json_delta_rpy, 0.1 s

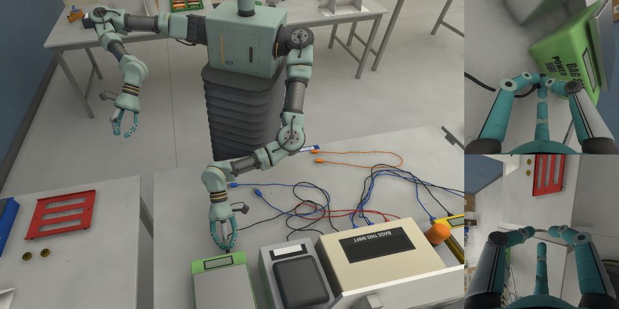R 502 -335 224, 74 0 -67, -67 0 -74, 27, tips 0 -21 146, 19 11 147, -18 11 147. L 697 183 51, 64 42 -65, 54 36 76, 3, tips 0 5 144, 12 -5 146, -11 -4 146. Base. Camera 1026 374 934, -60 -28 -75, -38 92 -4

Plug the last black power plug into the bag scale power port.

{"left": {"grip": 0.05, "middle": {"middle_x": 0.0, "middle_y": 0.1, "middle_z": -1.0}}}
